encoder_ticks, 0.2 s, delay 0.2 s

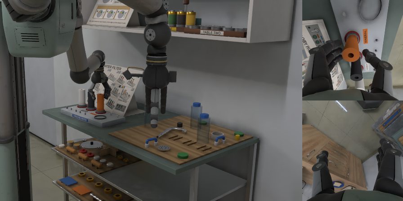R joints 116 53 -126 116 -70 8 59, 468 -301 321, 0 0 -100, 0 100 0, 126, tips 0 -75 145, 23 74 147, 0 74 147, -23 74 147. L joints 3 19 87 82 -2 -100 -51, 117 739 127, 3 1 -100, -83 -56 -3, 52, tips 0 35 145, 23 -33 146, 0 -34 147, -23 -33 146. Torso joints 904. Base. Camera 492 -1334 614, -4 97 -23, 100 4 2
3370,2653,611,3364,1249,2134,2718,126,0,-75,145,23,74,147,0,74,147,-23,74,147,2082,2265,3036,2980,2027,905,1463,52,0,35,145,23,-33,146,0,-34,147,-23,-33,146,904,0,0,2048

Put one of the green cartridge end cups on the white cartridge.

3370,2653,611,3364,1249,2133,2718,126,0,-75,145,23,74,147,0,74,147,-23,74,147,2084,2270,3034,3018,2026,863,1464,59,0,40,145,23,-39,146,0,-38,147,-23,-38,146,904,0,0,2048
